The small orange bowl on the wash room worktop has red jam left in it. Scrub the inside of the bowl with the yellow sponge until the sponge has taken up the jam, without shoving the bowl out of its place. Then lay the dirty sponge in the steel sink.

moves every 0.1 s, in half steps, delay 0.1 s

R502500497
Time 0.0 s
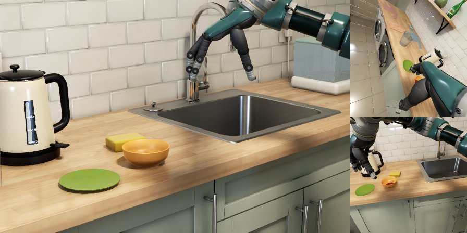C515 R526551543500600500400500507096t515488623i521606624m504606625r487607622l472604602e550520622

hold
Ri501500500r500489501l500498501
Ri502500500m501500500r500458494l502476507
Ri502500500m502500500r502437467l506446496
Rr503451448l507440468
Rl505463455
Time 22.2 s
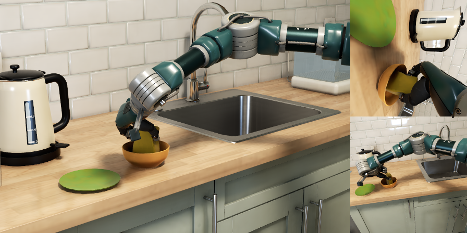C515 R483601602539568562412508546046t518515625i521576626m502576624r490541566l478539560e544540617

R503450499
R501438498
R502434497
R502442497
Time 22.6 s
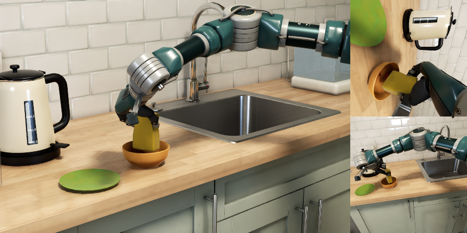C515 R483590602539568562412508547046t518515625i521576626m502576624r490541566l478539560e545535617

R502460497
R501476498
hold
R503496499
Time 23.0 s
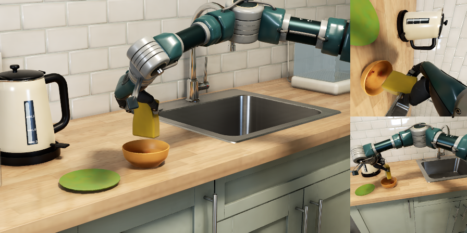C515 R483583602539568562412508547046t518515625i521576626m502576624r490541566l478539560e546531617

hold
hold
R502498497
R502504497
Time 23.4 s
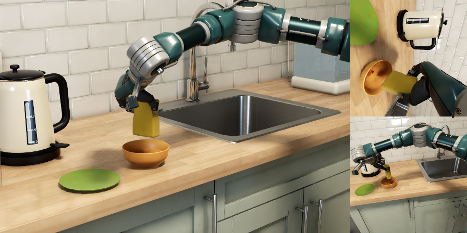C515 R483583603539568562412509547046t518515625i521576626m502576624r490541566l478539560e546530617

R504522501499500502500
R504542505496500502500
R502554504496500502500
R503554499496500502500
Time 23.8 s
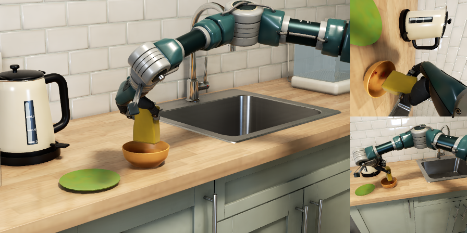C515 R484589603539569561412509547046t518515625i521576626m502576624r490541566l478539560e546533618

R502550497
R502540497
R504532498
R503522499500502500500
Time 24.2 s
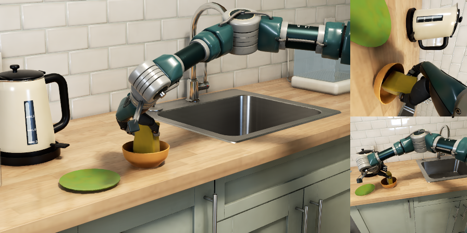C515 R484599603538570560412509547046t518515625i521576626m502576624r490541566l478539560e545538618

R503512499500508500500
R502504501500518500500
R503500502500528500500
R505500503500534500500
